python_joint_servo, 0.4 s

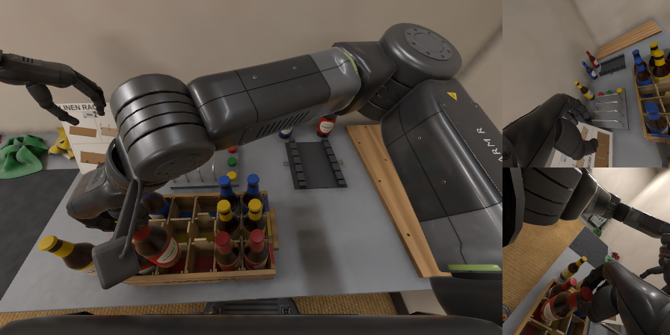R joints 102 -1 -81 117 80 -57 33, 195 199 1121, 5 8 -100, -3 100 8, 19, tips 15 30 124, 21 64 126, 4 64 125, -13 58 121, -28 60 109. L joints 92 77 -72 92 117 -77 -39, 443 381 1144, 5 -7 -100, -57 82 -9, 40, tips 15 -19 125, 21 -74 125, 4 -74 126, -13 -75 122, -28 -76 110. Torso joints 341. Base. Head 0 52. Camera 73 4 1425, 61 0 -79, 0 -100 0
right.servo_j([1.785, -0.018, -1.412, 2.040, 1.403, -1.001, 0.578])
right.gripper.move(0.019)
right.move_thumb(0.015, 0.030, 0.124)
right.move_index(0.021, 0.064, 0.126)
right.move_middle(0.004, 0.064, 0.125)
right.move_ring(-0.013, 0.058, 0.121)
right.move_little(-0.028, 0.060, 0.109)
left.servo_j([1.604, 1.347, -1.251, 1.599, 2.050, -1.340, -0.683])
left.gripper.move(0.040)
left.move_thumb(0.015, -0.019, 0.125)
left.move_index(0.021, -0.074, 0.125)
left.move_middle(0.004, -0.074, 0.126)
left.move_ring(-0.013, -0.075, 0.122)
left.move_little(-0.028, -0.076, 0.110)
torso.move(0.341)
base.move(0.000, 0.000, 0.000)
head.move(0.001, 0.900)

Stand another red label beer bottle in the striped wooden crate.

right.servo_j([1.765, -0.019, -1.437, 2.051, 1.366, -0.989, 0.590])
right.gripper.move(0.004)
right.move_thumb(0.016, 0.046, 0.119)
right.move_index(0.021, 0.053, 0.123)
right.move_middle(0.004, 0.059, 0.124)
left.move_thumb(0.015, -0.020, 0.125)
head.move(-0.002, 0.900)
